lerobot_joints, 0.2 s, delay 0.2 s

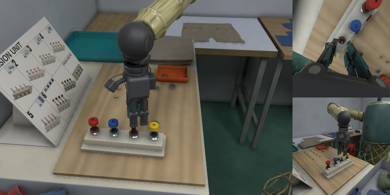R joints 100 -3 76 83 -78 -77 -135, 669 306 925, 0 0 -100, 62 -78 0, 30. Torso joints 631. Base. Camera 374 843 1426, 36 -73 -58, -90 -44 0
{"j1.pos": 99.9, "j2.pos": -3.3, "j3.pos": 75.7, "j4.pos": 83.0, "j5.pos": -77.9, "j6.pos": -76.7, "j7.pos": -135.0, "grip.pos": 27, "t1.pos": 630.9, "forward.pos": 0.0, "left.pos": 0.0, "turn_left.pos": 0.0}

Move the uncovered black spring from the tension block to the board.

{"j1.pos": 99.6, "j2.pos": -3.4, "j3.pos": 75.3, "j4.pos": 82.9, "j5.pos": -78.3, "j6.pos": -76.1, "j7.pos": -134.9, "grip.pos": 27, "t1.pos": 630.8, "forward.pos": 0.2, "left.pos": 0.0, "turn_left.pos": 0.0}
